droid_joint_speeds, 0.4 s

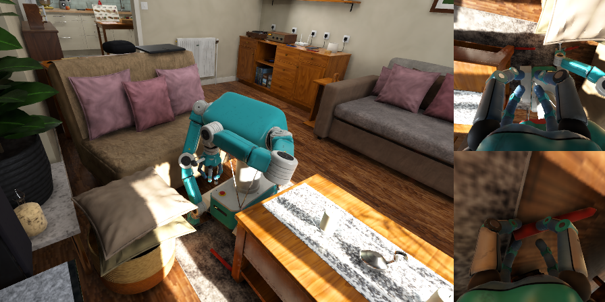R joints 66 5 -110 42 -130 60 34, 358 -152 21, 5 -38 -93, -60 -75 27, 36, tips 0 -25 122, 23 0 120, 0 24 120, -28 0 123. L joints 119 63 -66 119 -74 95 40, 460 134 630, 1 0 -100, 70 -71 1, 27, tips 0 20 123, 19 0 123, 0 -20 123, -20 0 123. Torso joints 7. Base. Camera 1027 737 1271, -63 -58 -52, -70 71 6

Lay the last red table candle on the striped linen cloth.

[0.00, 0.00, 0.00, 0.01, 0.00, 0.00, 0.01, 0.52, 0.000, -0.029, 0.000, 0.019, 0.000, 0.005, 0.000, 0.014, 0.004, -0.013, 0.000, 0.000, 0.00, 0.00, 0.00, 0.00, 0.00, 0.00, 0.00, 0.79, 0.000, 0.000, 0.000, 0.000, 0.000, 0.000, 0.000, 0.000, 0.000, 0.000, 0.000, 0.000, 0.000, 0.000, 0.000, 0.000]
